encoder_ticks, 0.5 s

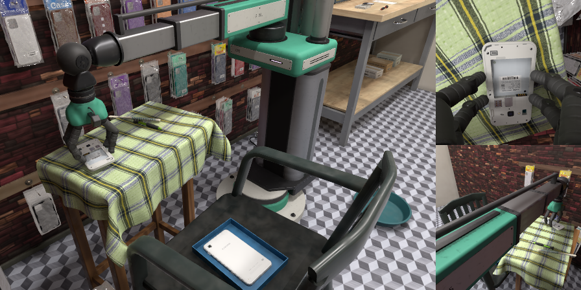R joints -5 161 161 0 -90 13, 851 68 760, 1 0 -100, 99 -14 1, 58, tips 19 -37 146, 18 37 147, -18 37 147, -18 -37 146. Torso joints 676. Camera 1144 822 1246, -60 -60 -53, -71 71 0
1993,161,161,2047,1029,2193,58,19,-37,146,18,37,147,-18,37,147,-18,-37,146,676

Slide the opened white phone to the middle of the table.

1993,160,160,2047,1029,2190,43,19,-31,146,18,27,145,-18,27,146,-18,-28,145,678
